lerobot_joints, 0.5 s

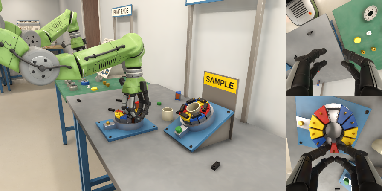R joints -7 -15 54 63 130 127 126, 482 -169 943, 2 -8 -100, 97 25 0, 14, tips 18 -15 146, 18 15 146, -18 7 143, -18 -8 143. L joints 37 -21 74 63 136 142 -22, 439 409 1059, 19 -9 -98, 42 91 0, 40, tips 18 28 147, 18 -28 147, -18 -28 146, -18 28 147. Torso joints 848. Base. Camera 143 -831 1263, 46 83 -31, 87 -48 -1
{"right_j1.pos": -6.8, "right_j2.pos": -14.6, "right_j3.pos": 54.0, "right_j4.pos": 63.2, "right_j5.pos": 130.2, "right_j6.pos": 127.2, "right_j7.pos": 126.4, "right_grip.pos": 11, "right_thumb_x.pos": 18.5, "right_thumb_y.pos": -15.0, "right_thumb_z.pos": 146.1, "right_index_x.pos": 18.4, "right_index_y.pos": 15.4, "right_index_z.pos": 145.7, "right_middle_x.pos": -18.4, "right_middle_y.pos": 7.1, "right_middle_z.pos": 143.5, "right_ring_x.pos": -18.4, "right_ring_y.pos": -7.5, "right_ring_z.pos": 143.5, "left_j1.pos": 36.8, "left_j2.pos": -20.8, "left_j3.pos": 74.0, "left_j4.pos": 62.9, "left_j5.pos": 136.1, "left_j6.pos": 141.6, "left_j7.pos": -22.4, "left_grip.pos": 32, "left_thumb_x.pos": 18.5, "left_thumb_y.pos": 28.2, "left_thumb_z.pos": 146.6, "left_index_x.pos": 18.4, "left_index_y.pos": -28.2, "left_index_z.pos": 146.6, "left_middle_x.pos": -18.4, "left_middle_y.pos": -28.0, "left_middle_z.pos": 146.5, "left_ring_x.pos": -18.4, "left_ring_y.pos": 28.1, "left_ring_z.pos": 146.9, "t1.pos": 847.5, "forward.pos": 0.0, "left.pos": 0.0, "turn_left.pos": 0.0}

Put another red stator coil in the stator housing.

{"right_j1.pos": -1.9, "right_j2.pos": -17.5, "right_j3.pos": 61.9, "right_j4.pos": 62.4, "right_j5.pos": 126.0, "right_j6.pos": 132.3, "right_j7.pos": 109.2, "right_grip.pos": 29, "right_thumb_x.pos": 18.4, "right_thumb_y.pos": -27.3, "right_thumb_z.pos": 146.2, "right_index_x.pos": 18.4, "right_index_y.pos": 28.2, "right_index_z.pos": 146.8, "right_middle_x.pos": -18.4, "right_middle_y.pos": 26.3, "right_middle_z.pos": 146.2, "right_ring_x.pos": -18.4, "right_ring_y.pos": -26.7, "right_ring_z.pos": 146.2, "left_j1.pos": 18.1, "left_j2.pos": -17.4, "left_j3.pos": 50.8, "left_j4.pos": 83.8, "left_j5.pos": 143.9, "left_j6.pos": 117.0, "left_j7.pos": 43.3, "left_grip.pos": 32, "left_thumb_x.pos": 18.5, "left_thumb_y.pos": 28.2, "left_thumb_z.pos": 146.6, "left_index_x.pos": 18.4, "left_index_y.pos": -28.3, "left_index_z.pos": 146.5, "left_middle_x.pos": -18.4, "left_middle_y.pos": -28.1, "left_middle_z.pos": 146.4, "left_ring_x.pos": -18.4, "left_ring_y.pos": 27.3, "left_ring_z.pos": 146.8, "t1.pos": 847.5, "forward.pos": -0.2, "left.pos": 0.0, "turn_left.pos": 0.0}
